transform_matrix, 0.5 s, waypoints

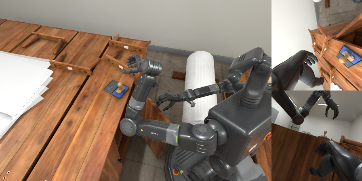R 437 130 269, 3 79 -61, 45 53 72, 53, tips 15 13 124, 21 81 125, 4 81 125, -12 81 122, -27 83 109. L 595 303 590, 62 60 -50, -57 79 24, 56, tips 15 -11 124, 21 -82 126, 4 -82 125, -13 -83 121, -27 -85 109. Camera 41 576 1182, 53 -31 -79, -51 -86 0
right matrix: -0.893 0.448 0.033 0.437 0.296 0.531 0.794 0.130 0.338 0.719 -0.607 0.269; gripper: 0.053; thumb: 0.015 0.013 0.124; index: 0.021 0.081 0.125; middle: 0.004 0.081 0.125; ring: -0.012 0.081 0.122; little: -0.027 0.083 0.109
left matrix: -0.540 -0.569 0.620 0.595 -0.134 0.785 0.605 0.303 -0.831 0.244 -0.500 0.590; gripper: 0.056; thumb: 0.015 -0.011 0.124; index: 0.021 -0.082 0.126; middle: 0.004 -0.082 0.125; ring: -0.013 -0.083 0.121; little: -0.027 -0.085 0.109

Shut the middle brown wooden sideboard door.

right matrix: -0.893 0.448 0.033 0.434 0.296 0.531 0.794 0.138 0.338 0.719 -0.607 0.271; gripper: 0.054; thumb: 0.015 0.012 0.124; little: -0.028 0.084 0.109
left matrix: -0.541 -0.569 0.619 0.596 -0.134 0.785 0.605 0.303 -0.831 0.244 -0.501 0.590; little: -0.028 -0.085 0.109
